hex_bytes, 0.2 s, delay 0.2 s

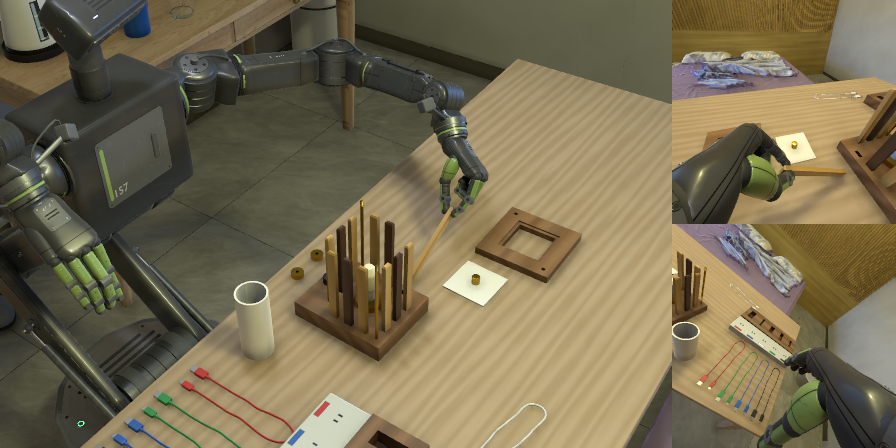R -377 821 881, 0 100 0, 80 0 -60, 96, tips 15 -12 123, 21 106 124, 4 106 125, -13 107 122, -28 104 102. L 190 1028 1277, -36 80 -48, -81 0 59, 0, tips 15 -38 123, 16 -56 124, 6 -45 63, -10 -42 56, -22 -42 51. Base. Camera 1128, -2 64 77, 100 3 0

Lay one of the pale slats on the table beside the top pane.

8008008008008008000008008008008008008008008008008008008008008008008077F7805800800800FFF800800800800800800800800800800800800800800800800800800
